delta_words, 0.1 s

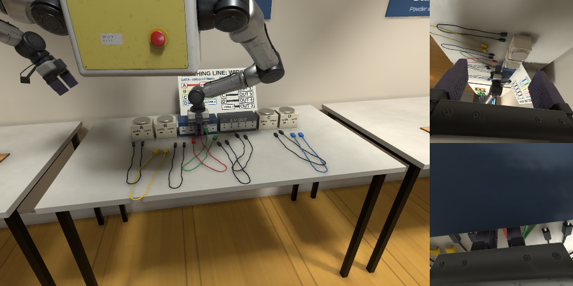R -83 489 1050, 0 100 -1, 99 0 16, 17. L -575 241 939, 47 88 7, -15 0 99, 94. Base. Camera 1270, -1 47 88, 100 2 0

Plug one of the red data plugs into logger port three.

R left 1 away 6 tipaway 0 close 17 L away 1 tipaway 0 B500500500
